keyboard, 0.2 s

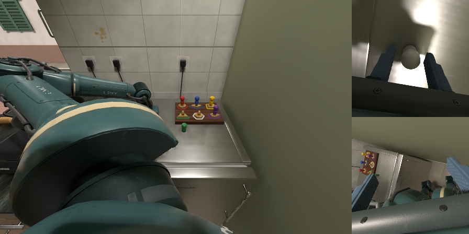R 255 -111 -213, 37 74 56, 44 40 -81, 110. L -133 434 481, 0 98 18, 100 0 5, 46. Base. Head 60 38. Camera 468, 0 62 79, 100 0 0

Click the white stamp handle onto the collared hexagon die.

L> x38
